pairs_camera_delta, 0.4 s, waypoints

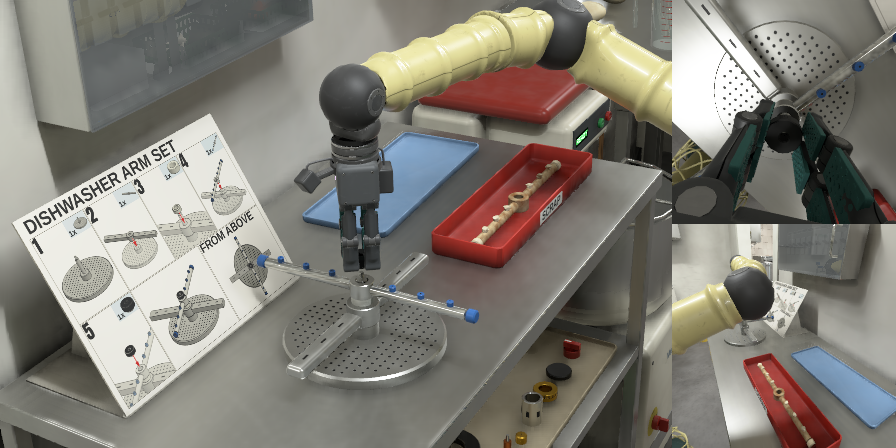R 34 38 1574, 6 89 46, -7 -45 89, 30. Camera 906, -6 -89 -46

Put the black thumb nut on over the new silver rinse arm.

position x=+0 y=+2 z=+1 rotation rx=-0.1 ry=+0.0 rz=+0.0 grip=-30
